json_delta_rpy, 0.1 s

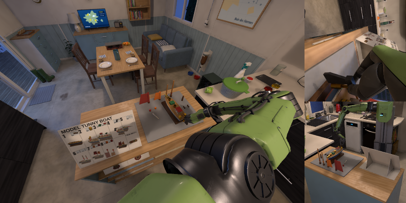R 283 -500 135, 65 0 -76, 0 100 0, 0, tips 16 37 124, 16 58 125, 6 45 63, -10 43 56. Base. Head -37 49. Camera 113 -47 793, 53 -39 -75, -60 -80 0

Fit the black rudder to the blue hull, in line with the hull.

{"arm": {"position": {"x": 0.0, "y": 0.2, "z": -2.1}, "rotation": {"roll": 0.0, "pitch": 0.0, "yaw": -1.0}}}
